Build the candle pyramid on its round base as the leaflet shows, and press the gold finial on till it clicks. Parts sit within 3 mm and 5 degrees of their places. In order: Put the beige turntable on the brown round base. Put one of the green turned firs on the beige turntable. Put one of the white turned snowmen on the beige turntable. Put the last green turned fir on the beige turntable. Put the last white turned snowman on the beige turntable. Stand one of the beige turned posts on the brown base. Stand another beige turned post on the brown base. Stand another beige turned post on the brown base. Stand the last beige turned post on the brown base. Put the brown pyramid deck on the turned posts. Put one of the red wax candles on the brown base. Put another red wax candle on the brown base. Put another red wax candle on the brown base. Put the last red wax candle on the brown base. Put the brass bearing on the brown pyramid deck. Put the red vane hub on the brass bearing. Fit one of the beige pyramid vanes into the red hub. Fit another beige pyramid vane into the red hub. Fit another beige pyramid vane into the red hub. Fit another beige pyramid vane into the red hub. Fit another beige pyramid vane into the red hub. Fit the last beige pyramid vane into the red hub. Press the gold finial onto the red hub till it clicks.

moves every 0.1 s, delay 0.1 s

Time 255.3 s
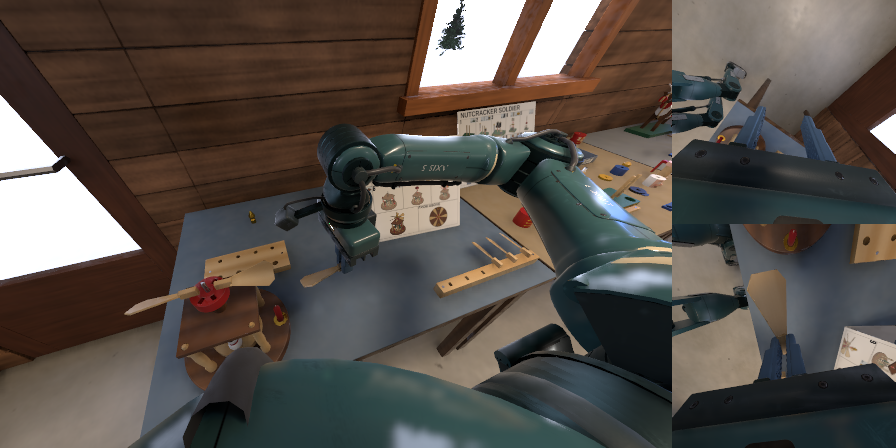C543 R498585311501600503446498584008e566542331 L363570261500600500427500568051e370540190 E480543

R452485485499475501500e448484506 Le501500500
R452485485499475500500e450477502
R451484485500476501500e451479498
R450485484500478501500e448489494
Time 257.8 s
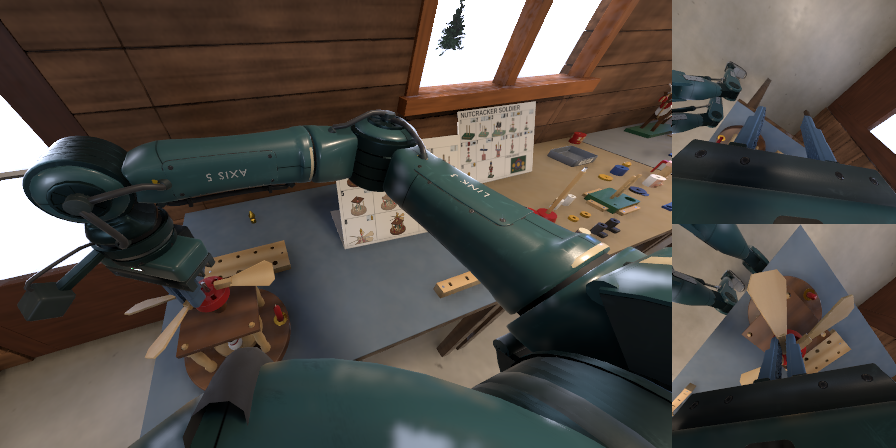C543 R443583294498600501402498520008e513537323 L363570261500600500427500568051e370540190 E480543

R500506500500499499500
R500506500500498499500
R500506500
hold
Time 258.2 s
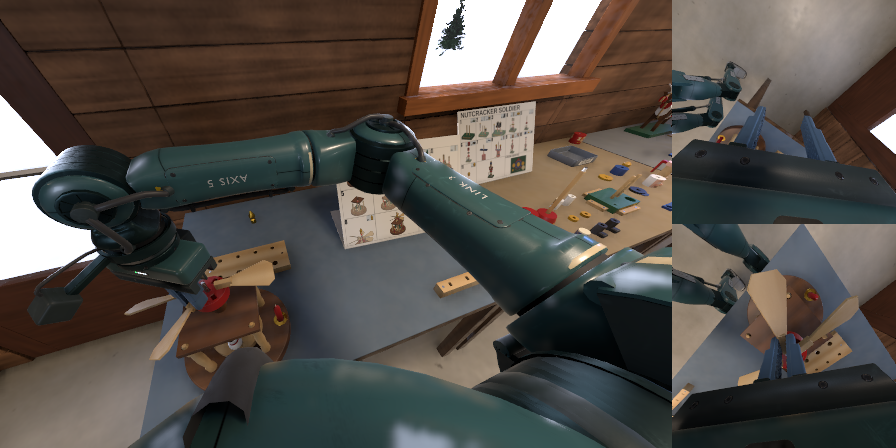C543 R443586294499600501402499519008e513538322 L363570261500600500427500568051e370540190 E480543

hold
hold
R501501500500500500504
hold
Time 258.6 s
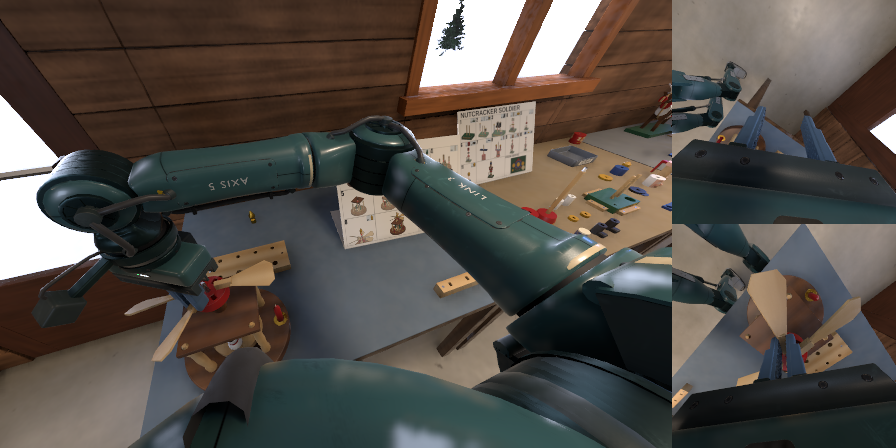C543 R443586294499600501402499519009e513538323 L363570261500600500427500568051e370540190 E480543

hold
hold
hold
hold
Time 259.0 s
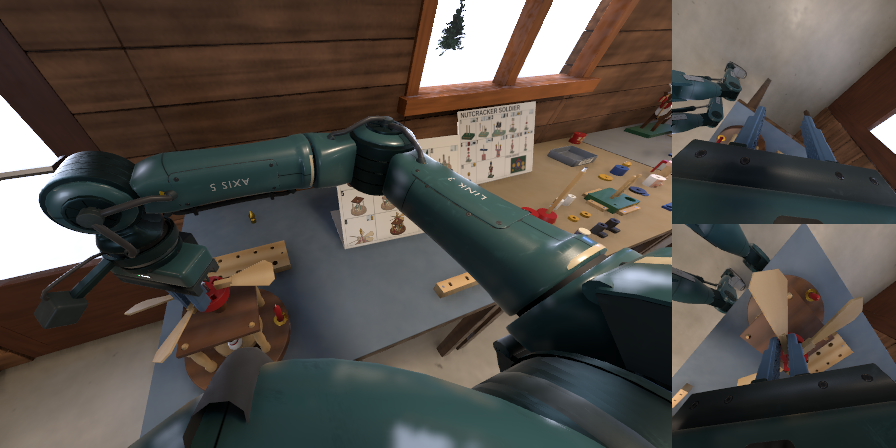C543 R443586294499600501402499519012e513538323 L363570261500600500427500568051e370540190 E480543

R500489500
R501479501500500500510
R510475503500502500500
R521478507500505500500
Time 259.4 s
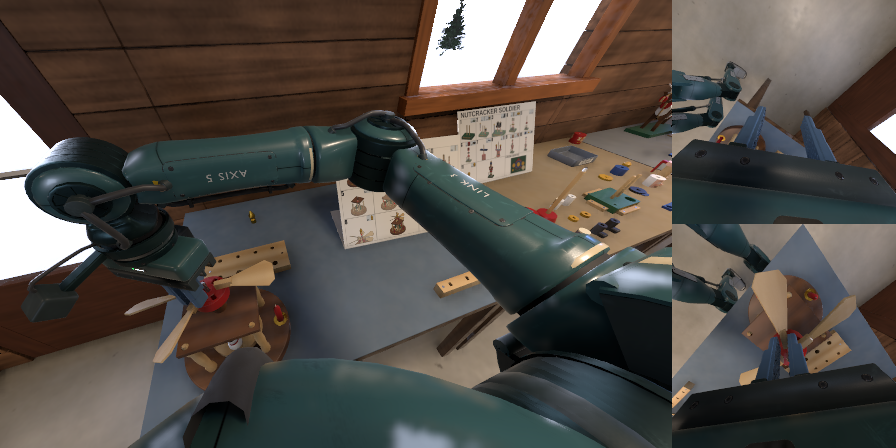C543 R444581294499600501402498519020e515534323 L363570261500600500427500568051e370540190 E480543

R536488512500510500500
R548498516500513500500
R554507517500516500500
R554511517500518499500
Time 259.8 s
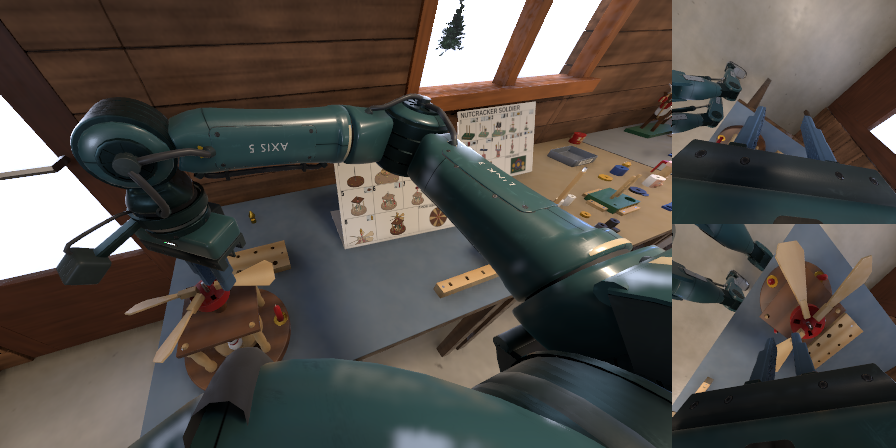C543 R460577299498600501406498534022e533534330 L363570261500600500427500568051e370540190 E480543

R551512516500519499500
R551512516500521499500
R550512516500523499500
R550512516500523499500
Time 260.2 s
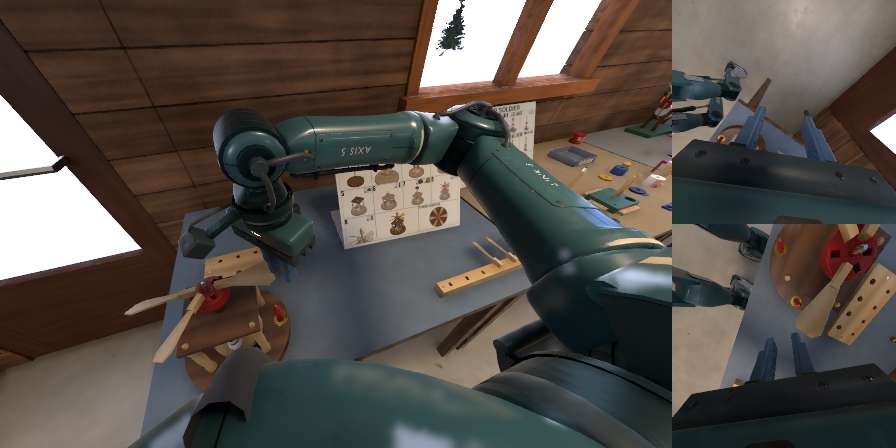C543 R482581306498600502419498559022e555537332 L363570261500600500427500568051e370540190 E480543

R549512516500524499500
R547511515500524499500
R547511515500525499500
R547511515500526498500
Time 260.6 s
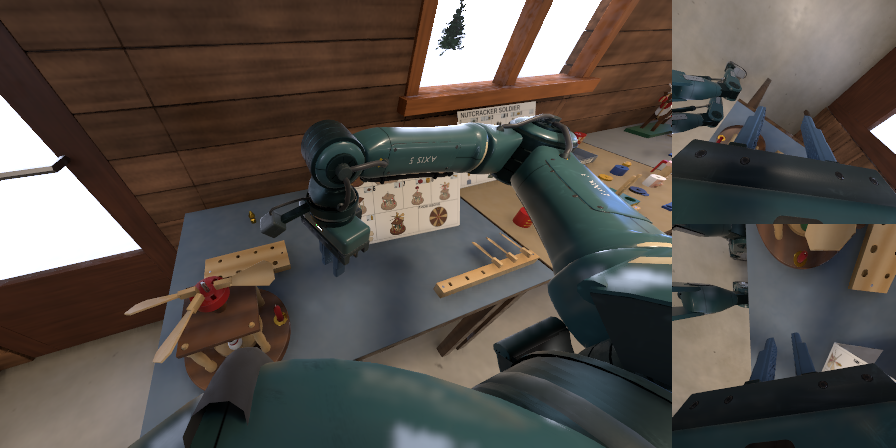C543 R502586313500600502445498584022e578541327 L363570261500600500427500568051e370540190 E480543

R547511515500526498500
R546511515500526499500
R546511515500526499500
R546510514500526499500
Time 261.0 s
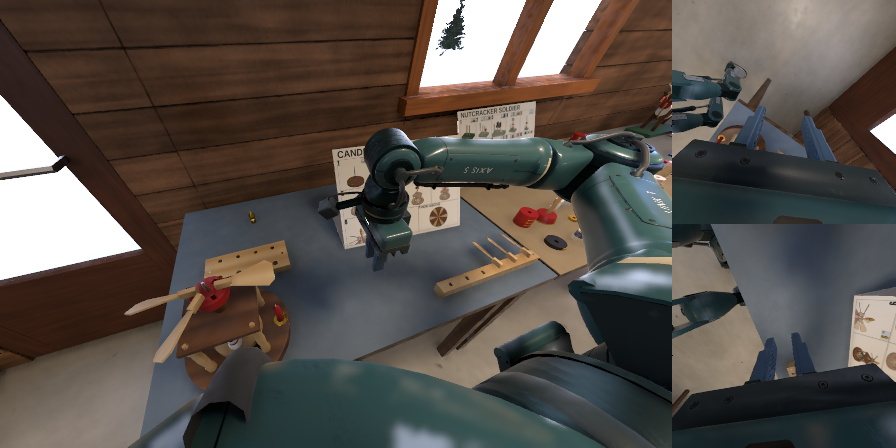C543 R522591319501600502481499598022e599543316 L363570261500600500427500568051e370540190 E480543

R546510514500526499500
R546510514500526499500
R546511515500526499500
R546511515500526499500
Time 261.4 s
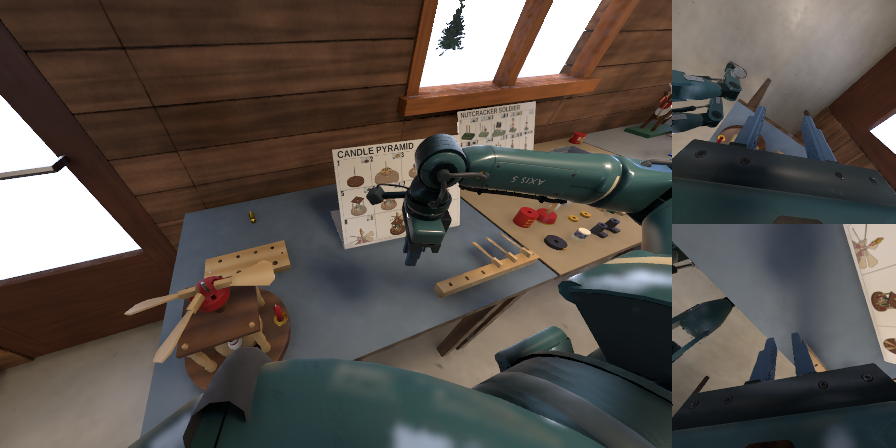C543 R541595325502600500519499598022e613543301 L363570261500600500427500568051e370540190 E480543

R547511514500525499500
R547511514500524499500
R547511515500524499500
R548511515500524499500
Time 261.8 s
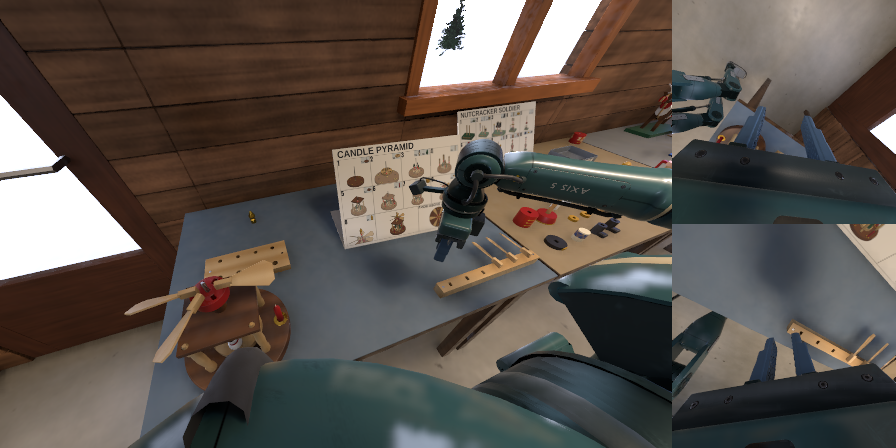C543 R561600332503600499553500585022e621541287 L363570261500600500427500568051e370540190 E480543

R548511515500523499500
R549511515500522499500
R550511516500520499500
R552512516500519499500
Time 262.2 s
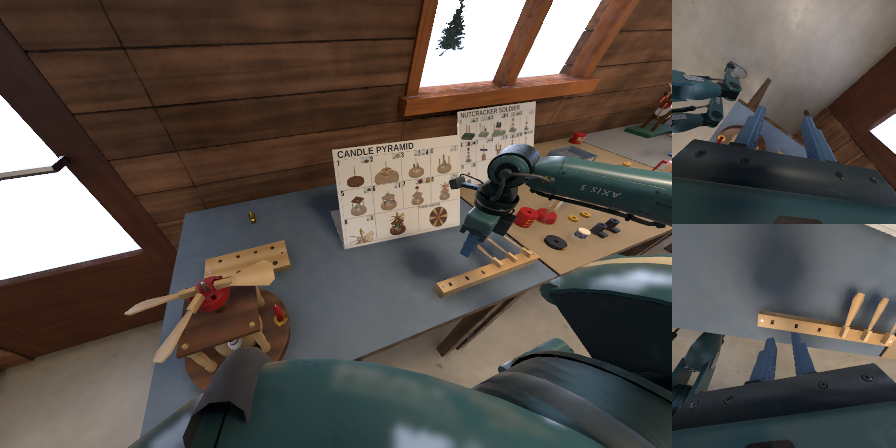C543 R582605338503600497578500562022e624540279 L363570261500600500427500568051e370540190 E480543

R552515516500518499500
R551518515500516499500
R544523513500513500500
R534527510500510500500
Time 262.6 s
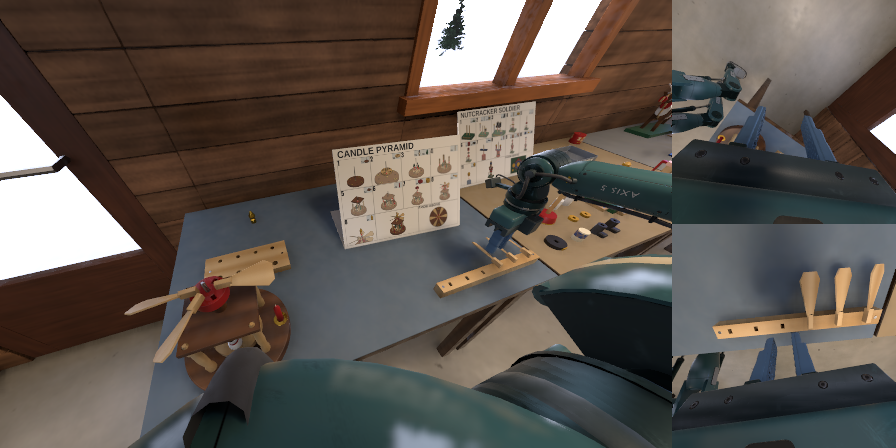C543 R603612345502600496591500541022e625539278 L363570261500600500427500568051e370540190 E480543

R519526505500506499500
R507521502
R500511500
R499504500501500500500
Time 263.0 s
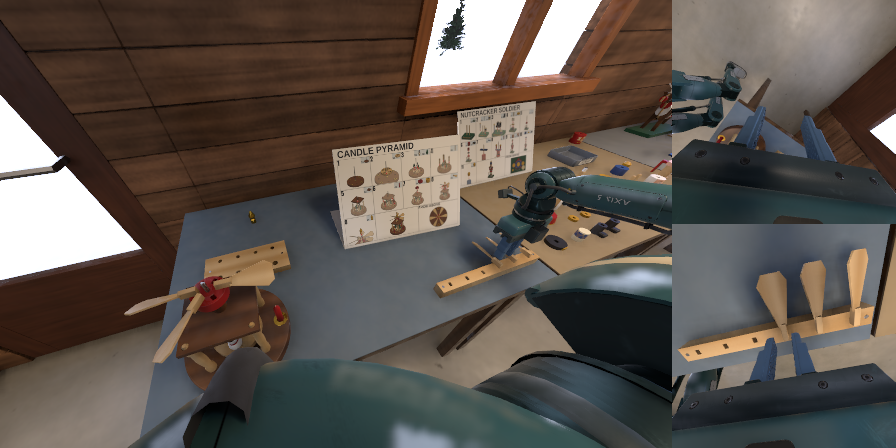C543 R611622347502600495594500533022e624540281 L363570261500600500427500568051e370540190 E480543

hold
hold
R501506499
R502512498500500499500
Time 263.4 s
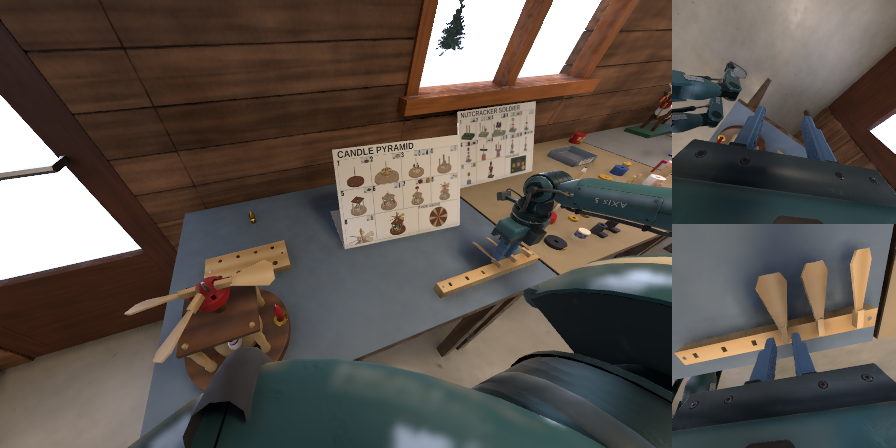C543 R610622347502600496594499533022e624540281 L363570261500600500427500568051e370540190 E480543

R501517498
R500517499
R500511500
R501504500
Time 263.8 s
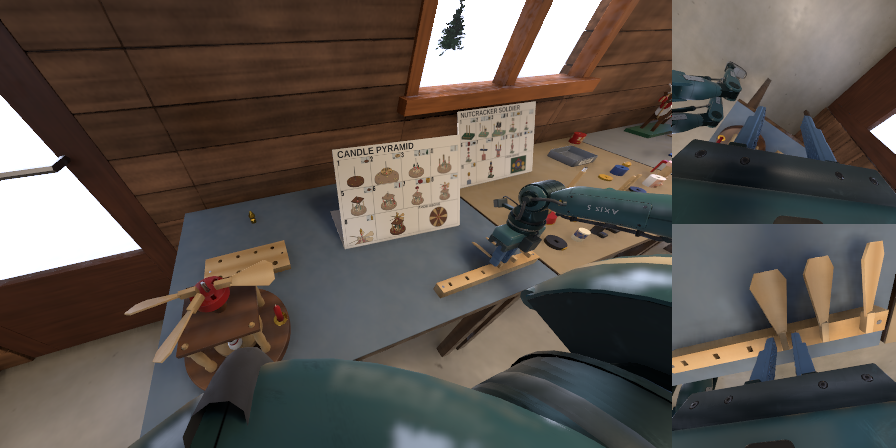C543 R611629346503600496594499533022e623542283 L363570261500600500427500568051e370540190 E480543

hold
R500500500500500500486
hold
hold
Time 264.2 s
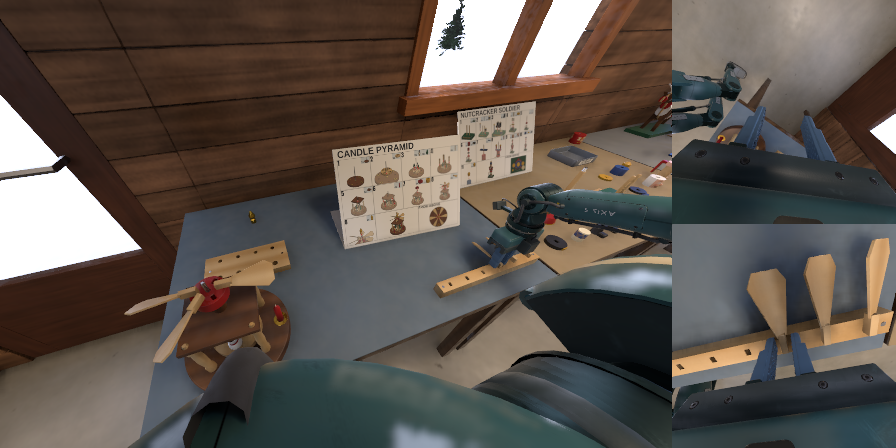C543 R611630347503600496594499533012e623542283 L363570261500600500427500568051e370540190 E480543

hold
R500500500500500500497
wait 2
R499493500
R499486500
R499479500
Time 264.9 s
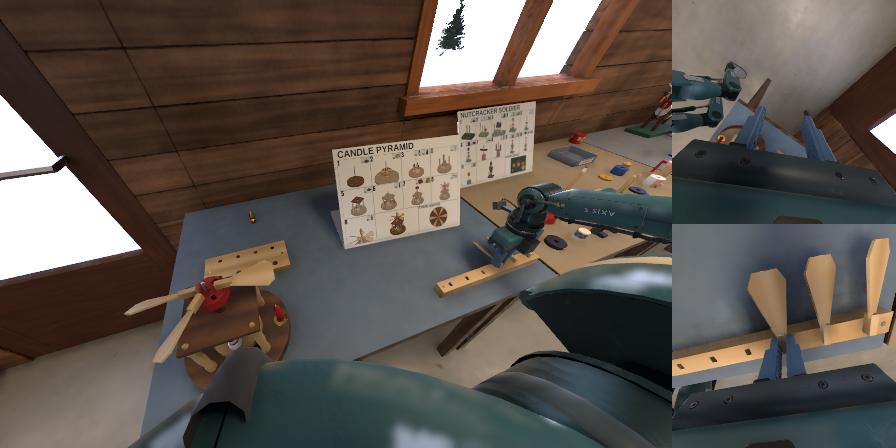C543 R611628346503600496594499533008e623541282 L363570261500600500427500568051e370540189 E480543

R498476499
R490466498500501500500
R480458496500503501500
R465459492500503501500
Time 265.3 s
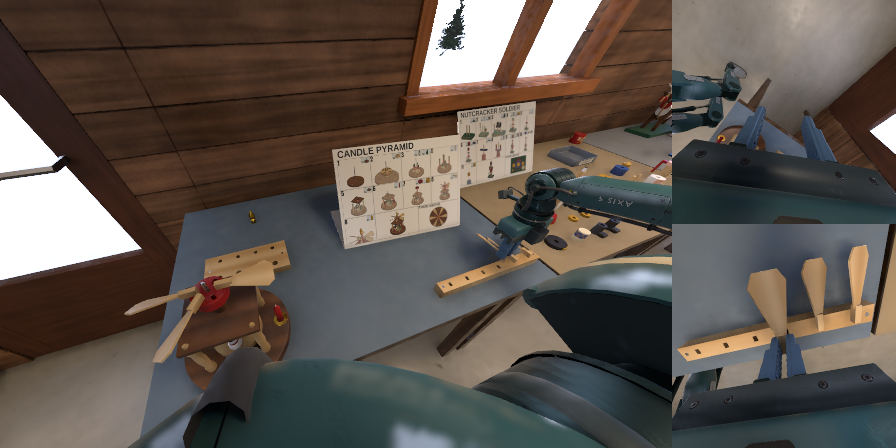C543 R608615346503600496595499532008e625539278 L363570261500600500427500568051e370540190 E480543

R454467489500504500500
R446476488500504500500
R442482487500505501500
R440485486500505501500
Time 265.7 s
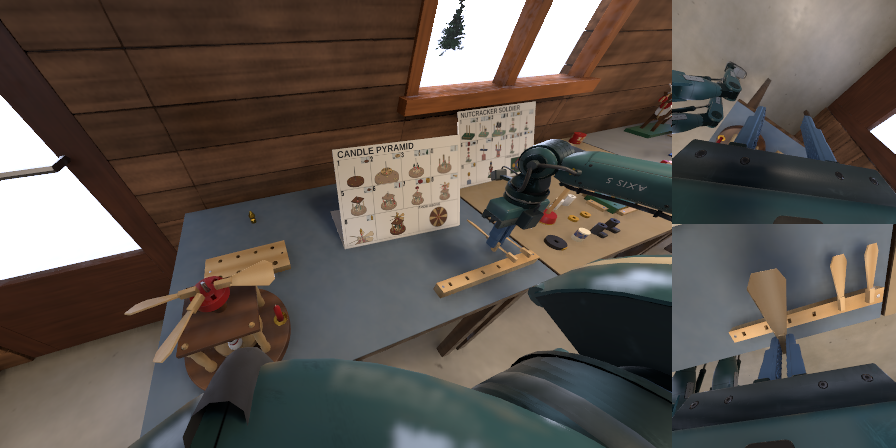C543 R588602341502600497596499527008e624539279 L363570261500600500427500568051e370540190 E480543

R441486486500505501500
R441486486500505501500
R441486486501506501500
R441486487501507501500e481508537
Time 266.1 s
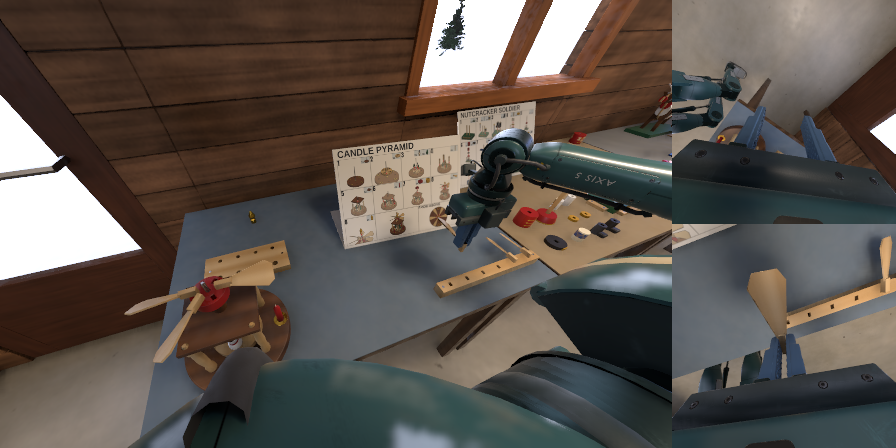C543 R564596335501600497598499520008e620542290 L363570261500600500427500568051e370540190 E480543

R441486487500507501500e476505540
R441486487500506501500
R441487486500506501500
R442487486501507501500
